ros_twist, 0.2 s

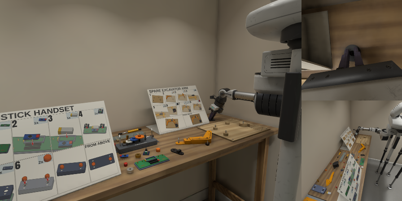R 804 -304 19, 46 6 -89, 13 -99 0, 15. Base. Camera -87 680 379, 87 -46 -17, -47 -88 -3

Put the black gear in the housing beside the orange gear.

twist: {linear: {x: -0.001, y: -0.001, z: 0.066}, angular: {x: 0.00, y: 0.00, z: 0.00}}
gripper: {position: 0.000}
cmd_vel: {linear: {x: 0.000, y: 0.000}, angular: {z: 0.00}}
